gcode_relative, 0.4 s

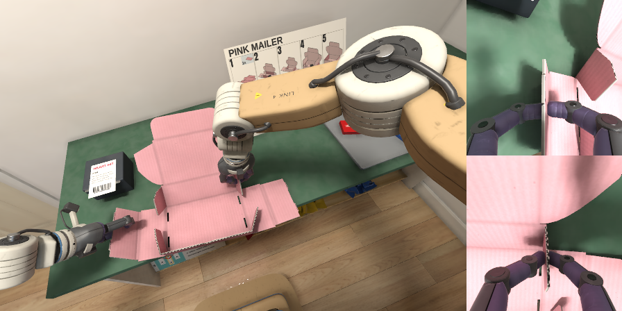R 462 -109 57, 10 2 -99, -7 -100 -3, 0, tips 0 -5 145, 0 8 146. L 436 209 53, 34 -46 -82, 3 -87 49, 0, tips 0 10 130, 0 -5 127. Base. Camera 179 -48 610, 55 -12 -83, -31 -95 -7

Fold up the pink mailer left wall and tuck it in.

T1 G91 G1 X-2.9 Y0.1 Z-1.4 A-1.5 B-17.1 C1.5 S0.0
T2 G91 G1 X1.7 Y-1.6 Z-2.1 A1.3 B0.4 C-0.4 S0.0
